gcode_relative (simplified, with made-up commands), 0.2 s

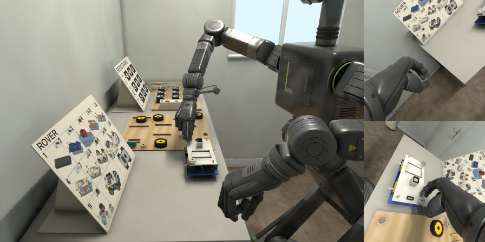R 415 -151 91, 0 0 -100, 46 89 0, 32, tips 15 23 125, 23 70 125, 7 70 125, -10 41 66, -22 39 59. L 428 383 151, 0 0 -100, -91 42 0, 5, tips 15 -37 124, 24 -56 125, 6 -57 125, -10 -40 66, -22 -39 60. Base. Camera 641 809 551, -18 -91 -38, -98 20 0

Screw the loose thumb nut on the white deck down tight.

T1 G91 G1 X-0.6 Y-0.3 Z-0.5 A0.1 B-0.1 C6.6 S32.3
T2 G91 G1 X0.0 Y-0.6 Z0.2 A0.0 B0.0 C0.0 S5.3
